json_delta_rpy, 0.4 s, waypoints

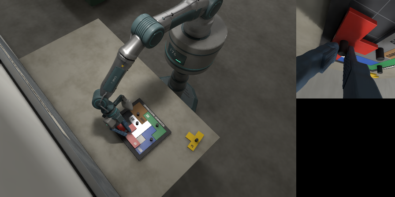R 682 163 52, -14 62 -77, -98 -17 4, 14. Base. Camera 878 430 1103, -35 -29 -89, -74 67 7

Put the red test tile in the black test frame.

{"arm": {"position": {"x": 0.7, "y": -1.8, "z": -1.5}, "rotation": {"roll": 0.0, "pitch": 0.1, "yaw": 0.5}, "grip": 0.00}}
